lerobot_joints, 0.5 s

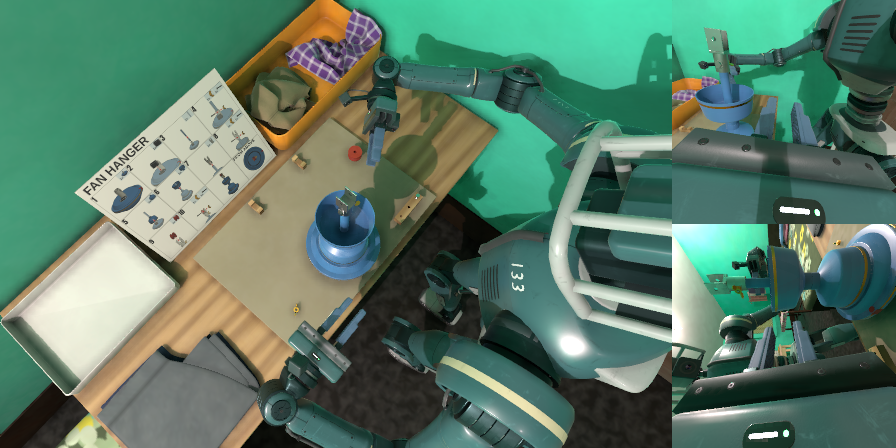R joints 54 36 -57 72 142 -89 -13, 446 -89 251, -45 88 -14, 25 -3 -97, 26. L joints -6 31 22 117 130 -98 -69, 293 219 305, -9 -100 0, -99 9 -13, 22. Torso joints 435. Base. Camera 280 296 1059, 17 -25 -95, -82 -58 0
{"right_j1.pos": 53.6, "right_j2.pos": 36.0, "right_j3.pos": -57.4, "right_j4.pos": 72.2, "right_j5.pos": 141.9, "right_j6.pos": -88.7, "right_j7.pos": -12.9, "right_grip.pos": 24, "left_j1.pos": -6.0, "left_j2.pos": 31.1, "left_j3.pos": 22.4, "left_j4.pos": 116.6, "left_j5.pos": 130.1, "left_j6.pos": -98.1, "left_j7.pos": -68.9, "left_grip.pos": 20, "t1.pos": 435.0, "forward.pos": 0.0, "left.pos": 0.0, "turn_left.pos": 0.0}

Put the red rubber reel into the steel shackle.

{"right_j1.pos": 53.9, "right_j2.pos": 38.1, "right_j3.pos": -55.8, "right_j4.pos": 67.7, "right_j5.pos": 130.2, "right_j6.pos": -89.3, "right_j7.pos": -32.3, "right_grip.pos": 43, "left_j1.pos": -6.0, "left_j2.pos": 31.0, "left_j3.pos": 22.4, "left_j4.pos": 116.5, "left_j5.pos": 130.1, "left_j6.pos": -98.1, "left_j7.pos": -69.0, "left_grip.pos": 20, "t1.pos": 435.0, "forward.pos": 0.0, "left.pos": 0.0, "turn_left.pos": 0.0}
